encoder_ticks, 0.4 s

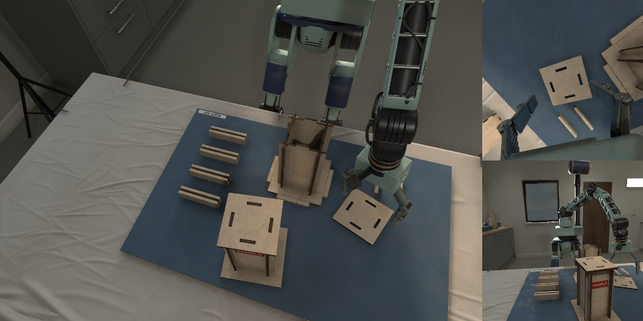R joints -37 63 -19 76 34 39 26, 594 289 76, 9 12 -99, -37 -92 -15, 119. Torso joints 387. Base. Camera 999 157 838, -47 -25 -85, -36 93 -8
1626,2763,1828,2913,2432,2492,2341,119,387,0,0,2048

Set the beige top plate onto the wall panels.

1614,2849,1781,2756,2372,2645,2403,127,387,0,0,2048
